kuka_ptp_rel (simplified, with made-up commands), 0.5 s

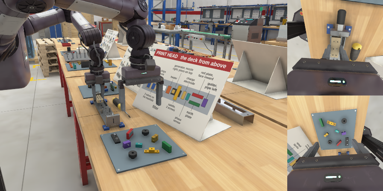R joints 140 55 -142 100 -77 24 35, 474 -365 1057, 0 0 -100, -100 0 0, 110. L joints 108 20 -114 109 -68 10 88, 414 49 949, -1 0 -100, 100 1 -1, 27. Torso joints 755. Base. Camera 230 -995 1329, 35 87 -34, 93 -37 0

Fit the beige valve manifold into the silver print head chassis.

R: PTP_REL {A1 -0.03, A2 0.00, A3 -0.02, A4 -0.08, A5 0.02, A6 0.02, A7 -0.07}
L: PTP_REL {A1 -1.01, A2 -0.35, A3 -0.55, A4 -0.61, A5 0.56, A6 -0.92, A7 -0.28}
L: GRIP(0.0)
